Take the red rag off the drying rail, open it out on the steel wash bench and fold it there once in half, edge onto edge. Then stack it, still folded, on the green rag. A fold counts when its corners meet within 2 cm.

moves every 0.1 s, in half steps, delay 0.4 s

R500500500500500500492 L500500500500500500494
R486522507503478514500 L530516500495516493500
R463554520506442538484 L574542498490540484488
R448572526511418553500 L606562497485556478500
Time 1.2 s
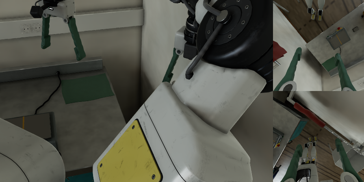C536 R538618409500600500587500451124e538542336 L447618461500600500413500549124e376539435

R443568525516414560490e561566516 L617566500486560473494
R432548519523416562500 L612562497487558471500e539568554
R418526513529418562491e549572529 L599556491488556468495
R410504510538422563500 L589550488491552465500
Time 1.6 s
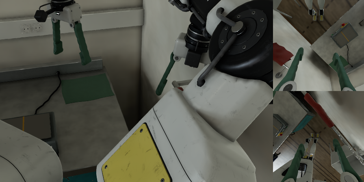C536 R533623411487599501594512469108e543546337 L453622460505600496421506561112e379543438

R408486510542428563493 L584548490493548464495
R413468513548432566500 L581546494495544463500
R418454515551436569494 L575544496495542463495
R422440514554442572500 L565540497497538463500
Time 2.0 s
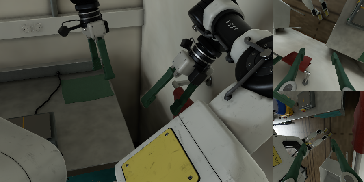C536 R519634415447585493579552532091e554560342 L477636459519596481457526586101e389556449

R423430511559446572494 L557534498499536462496
R424424507559450574500 L551530498501532461500
R420424502559450574495 L545530501501530463497
R417428494558452577500 L538530505501526463500
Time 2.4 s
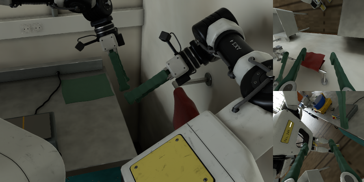C536 R498627418417552480513554583078e560574349 L496647457535587466501536593091e394570456

R412430488557454579495 L531528510504524464496
R412436481552458583500 L526528512506522464500
R416440473549460586495 L523524511506520464497
R424450468546466590500 L519526510507518466500
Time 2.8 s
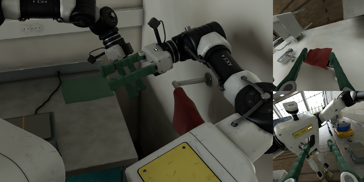C536 R481611419410518460460506591068e562593359 L507654457547576456532531589084e395582462

R434456465541472594495 L516524513509518467497
R453466466536480598500 L512524515511516466500
R476478470531488602496 L512522515512514464497
R501490478527500601500 L510522516514512463500e483540513
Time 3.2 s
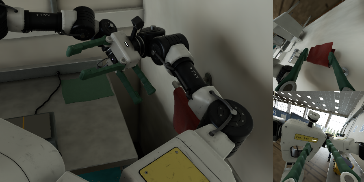C536 R463598414426488434450444566058e552617377 L513659459558565450553517583077e394593466

R524502485520512601497 L508522516515512465496e486540509
R545514490516524601500 L507520514517512464500e484544510
R562528494511534598500 L507524512517510464497e484548510
R569534496507542593500 L507516514518508461500
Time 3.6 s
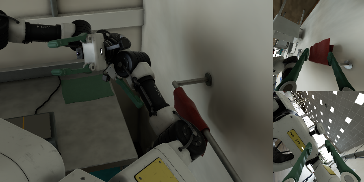C536 R455592408450467420490410543049e531643389 L515664462565555448564497577071e392603469

R571542497503550590500 L505512513522506460500
R574550498499560585500 L503512509522506460500
R573552496497566580497 L503506508523504459500
R572554499493572575500 L505502502523504459500
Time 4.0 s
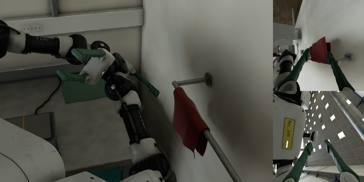C536 R466595406469446422567429522046e515668384 L517669466575541448566467568064e389612471

R568554500489576570500 L504496494525504457497
R565554504485580563500 L505492485524502455500
R560554506479582559500 L504486477525500452500
R554556508475584554500 L506482470525498452500
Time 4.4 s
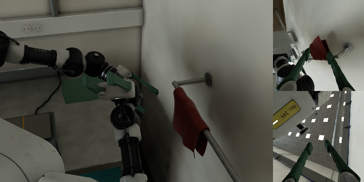C536 R481606405474428435597482481046e506688370 L517671468583527450554438557064e386621472

R551556511472586551500 L505480466524498451500e503546490
R550554514469588543500 L502480465524494451500e506550487
R549556516465588538500e536516419 L498486467523488451500e503556486
R549554516460590532500e545508420 L495490470523482451500
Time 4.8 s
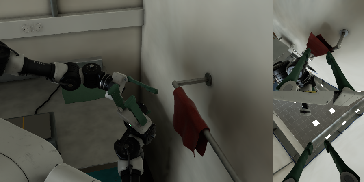C536 R495618406479410461567515427043e503701352 L519668464588507452530414541061e383631472

R549556518457590527500 L493500475523476453500
R549556518453590517500 L494500479523470458500
R550560520447588513500 L496506484522464460500
R551560517445586507500 L501508491521460465500
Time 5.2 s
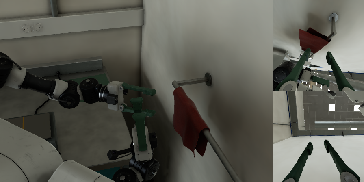C536 R506630409493400496502504400043e508707333 L519665457589484458494403524061e384640470

R550562516443580502500 L505508496519456470500
R550560514443572495500 L513502500516454475500
R550556509445564495500 L520496501516456479500e538544458
R548552504449556493500 L525490506513458484500e543532461
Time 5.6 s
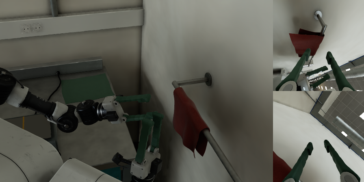C536 R516641413511404526448472419043e517707316 L518665454589465471465407505061e385654465

R548548502450548493500 L530486506510460488500
R534534500464534494500 L524486506505470492500
R515516501 L510492503503486497500
R503504501
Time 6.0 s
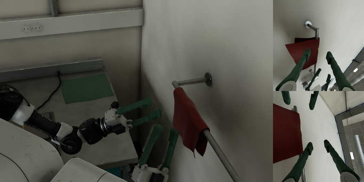C536 R528655416534423554415450482043e522705304 L521665454586449497450417475061e390665457

hold
L500502500
hold
hold
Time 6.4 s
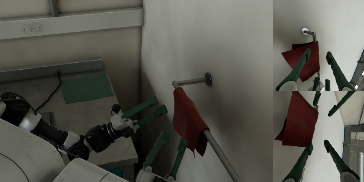C536 R534661416543434561413452510043e523704299 L525662454583445509452421462061e397669451

R500500500500502500500 L502500499
hold
R500500500500500500500
hold
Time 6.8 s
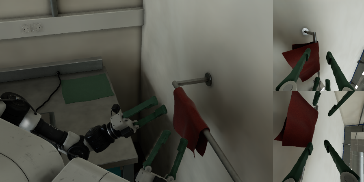C536 R534661416543434561413452509043e523704299 L525663454583445509452421463061e397669451

hold
R500502500 L500504500
R500516500498500501500e488516491 L500520500498500501500e485536495
R501536502e475538484 L500540500496500501500e469576497
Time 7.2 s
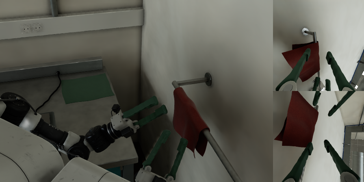C536 R534661416543434561413452510043e523704299 L525663454583445509452421463061e397669451

R500552500498500501500e470556481 L497554499e463598499
R499552498e470558483 L498552501e469598497
R500548500500500500500e474556488 L500550500e475590494
R500544500e480552492 L500542500e480578499
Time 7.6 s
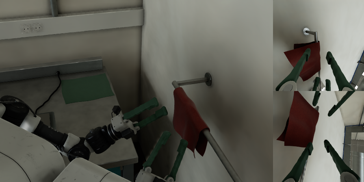C536 R534662416543434561413452510043e522705298 L525664454583445509452420463061e396672450

R500536500e487548494 L500534500e484568502
R499534498e485548493 L498532501e485566499
R500534500502500499500e483548494 L498532501502500499500e485568495
R500532500e482548496 L500530500e486568492
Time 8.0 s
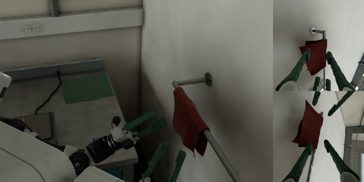C536 R534674416544435562413451511043e515718295 L525677454584446510453420464061e390693448

R500522500e485546495 L500520500e488564491
R499508498501500497500e485530495 L500506500502500499500e490546489
Re489512498 Le495520491
hold
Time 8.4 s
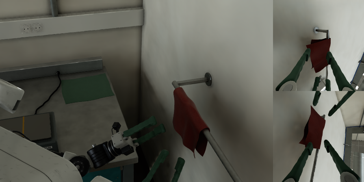C536 R534683416544435562413451510043e512728293 L525685454583446510452420463061e386708448

hold
hold
hold
Le503492509
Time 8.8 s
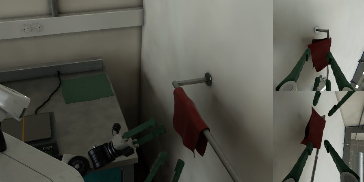C536 R534684416544434561413452510043e508735292 L525686454583445509452421463061e384718446

Le508478523
R501500502 Le514470531
Le515468531
Le517468528
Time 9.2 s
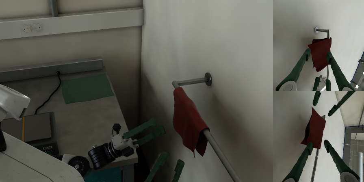C536 R534685416543434561413452510043e508735292 L525687454583445510452421463061e384718446

Le518468525
Le522468524
Le523466523
Le525466521
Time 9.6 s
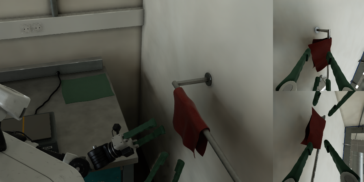C536 R534685416543434561413452510043e508735292 L525687454583445509452421463061e387712452

Le526466518
Le527466516
Le528464513
Le529464510
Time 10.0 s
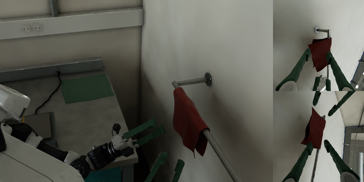C536 R534685416543434561413452510043e508735292 L525687454583445509452421463061e391705457

Le531466508
Le532468507
Le523476504
hold
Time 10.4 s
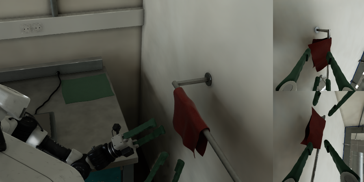C536 R534684416543434561413452510043e508735292 L525687454583445509452421463061e396697461

hold
hold
hold
R522506502 L516502503499500503503
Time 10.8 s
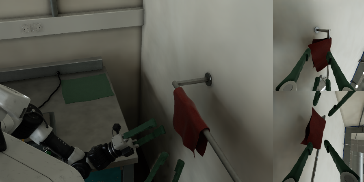C536 R534685416543434561413452510043e508735292 L525687454583445509452421463061e402691463

R543510506 L532504507498500505504e504508492
R548510510 L540506509498500507500e507508491
R542508510 L538506510498500507500
R535502508 L533500509
R530498506 L529498509
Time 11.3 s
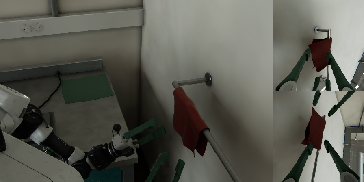C536 R535685416543434561413452510043e509735292 L526687455584446510453420463061e403690462

R521492505 L524494506
R514486503 L518492504
R509476501 L510488503
R504470500 L505482502
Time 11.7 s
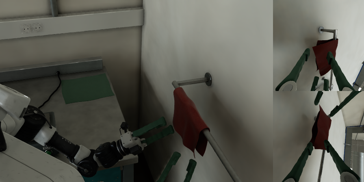C536 R545686418543433561413453510043e513734294 L534688457585449510455418464065e406692460

R503468501 L501480502
R500470500 L500482500
R500480500
L500496500
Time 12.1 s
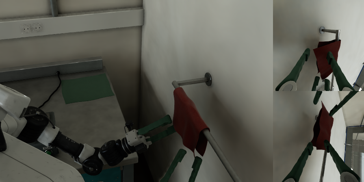C536 R548683419543434561413452510043e516733295 L538686458586449510456418464065e408691459

hold
R500500500500500500485 L500498500500500500478
hold
R500498500
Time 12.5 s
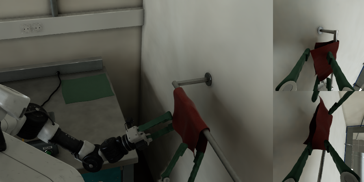C536 R548677419544434561413452510043e518733296 L538682458586449510456418464065e408689460

hold
hold
hold
hold
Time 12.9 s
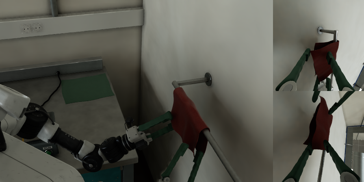C536 R549677419544434561413452510033e518733296 L538682458586450510456418464058e408688461

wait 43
R500500500500500500486 L500500500500500500490
L500500500500500500490
L500498500500500500490
R502498499
L498500501500500500490
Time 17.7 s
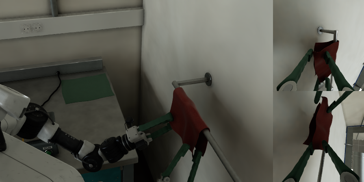C536 R549677419543434561413452510028e518733296 L538682458586450510456418464043e408688461

R500500500 L500500500500500500490
L500500500
hold
L500500500500500500497
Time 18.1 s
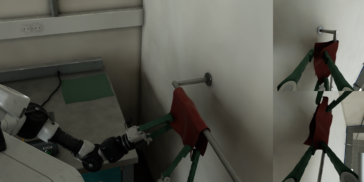C536 R549677419544434561413452510014e518733296 L538682458586450510456418464033e408688461

hold
hold
hold
hold
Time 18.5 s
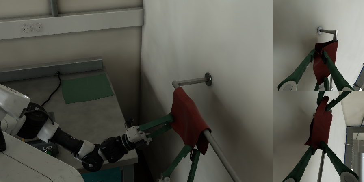C536 R549677419543434561413452510014e518733296 L538682458586450510456418464021e408688461

hold
hold
hold
hold
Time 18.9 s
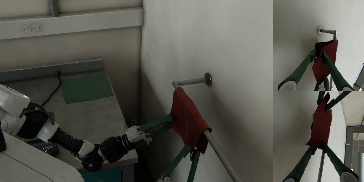C536 R549677419544434561413452510014e518733296 L538682458586450510456418464020e408688461

hold
hold
hold
hold
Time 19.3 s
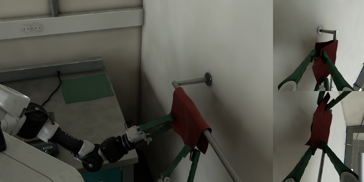C536 R549677419544434561413452510014e518733296 L538682458586449510456418464020e408688461

hold
hold
hold
hold
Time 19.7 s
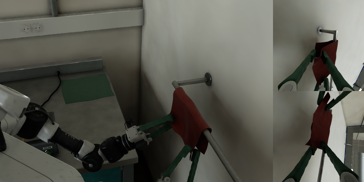C536 R549677419544434561413452510014e518733296 L538682458586449510456418464020e408688461

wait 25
R500500500500500500486 L500500500500500500490
L500500500500500500490
R501498502 L500500500500500500490
L500500500500500500494
R502500499 L500500500500500500495
hold
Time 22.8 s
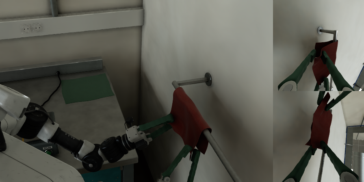C536 R549677419544434561413452510014e518733296 L538682458586450510456418464020e408688461

R500500500
hold
hold
hold
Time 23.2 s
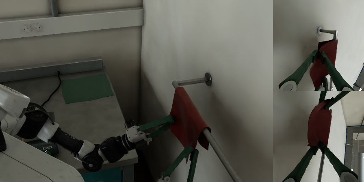C536 R549677419544434561413452510001e518733296 L538682458586450510456418464006e408688461

hold
hold
L499498503
hold
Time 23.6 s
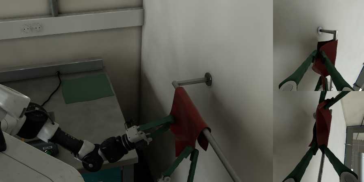C536 R549677419544434561413452510001e518733296 L538682458586450510456418464006e408688461

hold
hold
hold
hold
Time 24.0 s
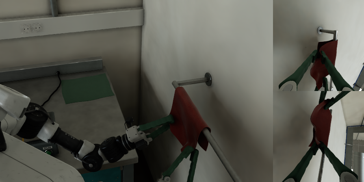C536 R549677419544434561413452510001e518733296 L538682458586450510456418464006e408688461

hold
hold
hold
hold
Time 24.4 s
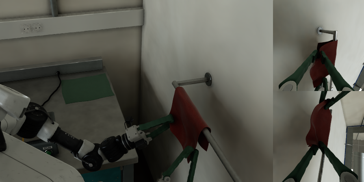C536 R549677419544434561413452510001e518733296 L538682458586450510456418464006e408688461

hold
hold
hold
hold
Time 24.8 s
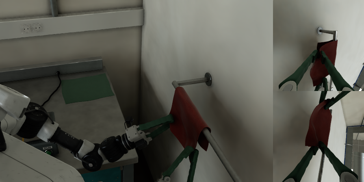C536 R549677419543434561413452510001e518733296 L538682458586450510456418464006e408688461

hold
hold
hold
hold
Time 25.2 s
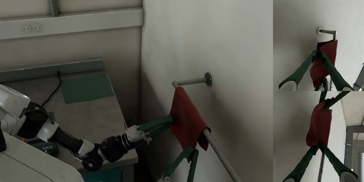C536 R549677419544434561413452510001e518733296 L538682458586450510456418464006e408688461

hold
hold
hold
hold
